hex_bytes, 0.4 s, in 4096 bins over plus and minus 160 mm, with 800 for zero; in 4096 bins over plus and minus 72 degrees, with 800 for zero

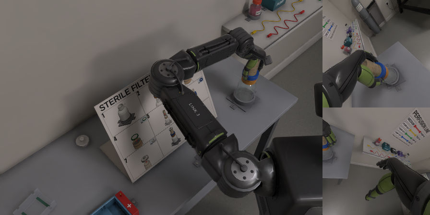R 625 680 879, -1 100 0, -29 0 96, 96, tips 15 -12 123, 21 106 124, 4 106 125, -13 107 122, -28 104 102. L 331 841 879, 0 100 1, -75 0 -66, 52, tips 16 -13 124, 21 -79 125, 3 -80 126, -13 -72 121, -28 -88 110. Base. Camera 1792, 0 76 65, 100 0 0

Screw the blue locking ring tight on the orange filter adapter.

8017FC7FE8008008000008008008008008008008008008008008008008008008007FC80C7FE7FB80ABEB9E3800800800800800800800800800800800800800800800800800800
